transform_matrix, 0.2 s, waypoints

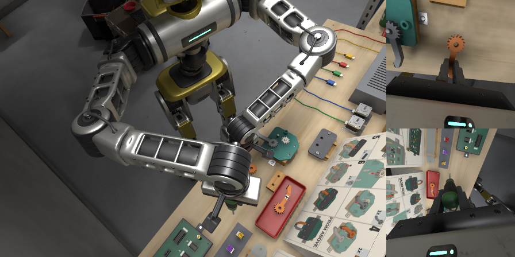R 532 -181 275, 0 0 -100, -72 -70 0, 29. L 395 -55 63, 0 0 -100, 25 -97 0, 11. Base. Camera 661 -258 881, -49 14 -86, 50 85 -15
right matrix: 0.697 -0.717 -0.004 0.532 -0.717 -0.697 0.002 -0.181 -0.004 0.002 -1.000 0.275; gripper: 0.029
left matrix: 0.968 0.250 0.000 0.395 0.250 -0.968 0.002 -0.055 0.001 -0.002 -1.000 0.063; gripper: 0.011
base: 0.000 0.000 0.000

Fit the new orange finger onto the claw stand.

right matrix: 0.697 -0.717 -0.003 0.531 -0.717 -0.697 0.001 -0.180 -0.003 0.002 -1.000 0.275; gripper: 0.000
left matrix: 0.972 0.234 0.000 0.386 0.234 -0.972 0.002 -0.028 0.000 -0.002 -1.000 0.093; gripper: 0.000
